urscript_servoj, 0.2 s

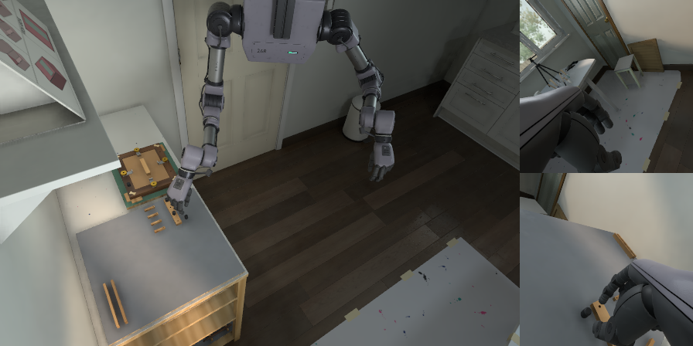R joints 0 6 85 -15 -49 33, 490 -359 70, 6 -3 -100, 91 -42 6, 13, tips 15 27 124, 22 66 125, 5 44 74, -11 40 66, -27 38 59. L joints -20 42 122 25 -59 24, 401 401 202, 1 -1 -100, -100 1 -1, 34, tips 15 -23 124, 23 -71 125, 5 -71 125, -11 -40 66, -27 -38 60. Torso joints 709. Base. Camera 1274 -168 1142, -67 9 -73, 4 100 8
servoj([0.0029, 0.1058, 1.4897, -0.2564, -0.8627, 0.5703]) # right
rq_move(220) # right
set_thumb([0.015, 0.027, 0.124]) # right
set_index([0.022, 0.066, 0.125]) # right
set_middle([0.005, 0.044, 0.074]) # right
set_ring([-0.011, 0.040, 0.066]) # right
set_little([-0.027, 0.038, 0.059]) # right
servoj([-0.3559, 0.7348, 2.1309, 0.4369, -1.0374, 0.4202]) # left
rq_move(166) # left
set_thumb([0.015, -0.023, 0.124]) # left
set_index([0.023, -0.071, 0.125]) # left
set_middle([0.005, -0.071, 0.125]) # left
set_ring([-0.011, -0.040, 0.066]) # left
set_little([-0.027, -0.038, 0.060]) # left
set_torso([0.709])
set_base([0.000, 0.000, 0.0000])

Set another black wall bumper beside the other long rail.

servoj([0.0060, 0.1047, 1.4791, -0.2444, -0.8511, 0.5606]) # right
servoj([-0.3564, 0.7360, 2.1305, 0.4384, -1.0362, 0.4207]) # left
rq_move(165) # left
set_middle([0.005, -0.071, 0.124]) # left
set_little([-0.027, -0.038, 0.059]) # left
set_base([0.000, 0.000, 0.0003])
